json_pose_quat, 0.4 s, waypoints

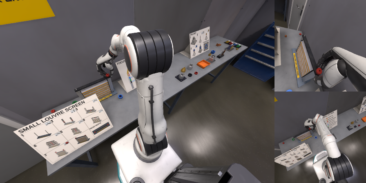R 634 -23 234, 1 -1 -100, 76 65 0, 35, tips 22 38 177, 34 94 178, 8 95 177, -14 57 94, -30 55 84. Base. Head -34 52. Camera 4 114 778, 51 -34 -79, -56 -83 0
{"arm": {"position": [0.634, -0.023, 0.234], "rotation": [0.006, 0.418, 0.908, -0.005], "gripper": 0.035, "thumb": [0.022, 0.038, 0.177], "index": [0.034, 0.094, 0.178], "middle": [0.008, 0.095, 0.177], "ring": [-0.014, 0.057, 0.094], "little": [-0.030, 0.055, 0.084]}, "base": [0.000, 0.000, 0.000], "head": [-0.592, 0.907]}

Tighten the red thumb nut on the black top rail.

{"arm": {"position": [0.635, -0.024, 0.234], "rotation": [0.001, 0.162, 0.987, 0.000], "middle": [0.009, 0.095, 0.178], "ring": [-0.014, 0.058, 0.093], "little": [-0.030, 0.056, 0.084]}}
